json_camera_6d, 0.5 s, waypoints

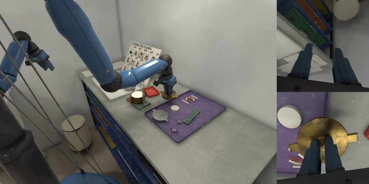R 190 3 919, 22 74 64, -75 -28 59, 14. L -578 -155 951, 12 55 82, -98 -6 18, 38. Base. Camera 580, -6 -85 -52
{"right": {"position": [0.190, 0.003, 0.919], "rotation": [-0.617, 0.611, -0.495, -0.755, -0.282, 0.592], "gripper": 0.014}, "left": {"position": [-0.578, -0.155, 0.951], "rotation": [-0.146, 0.830, -0.538, -0.982, -0.056, 0.180], "gripper": 0.038}, "base": [0.000, 0.000, 0.000]}

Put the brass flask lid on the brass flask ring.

{"right": {"position": [0.114, -0.046, 0.966], "rotation": [-0.139, 0.795, -0.590, -0.937, 0.087, 0.338], "gripper": 0.000}, "left": {"position": [-0.578, -0.155, 0.950], "rotation": [-0.146, 0.831, -0.537, -0.982, -0.056, 0.181], "gripper": 0.038}, "base": [0.000, 0.000, 0.000]}
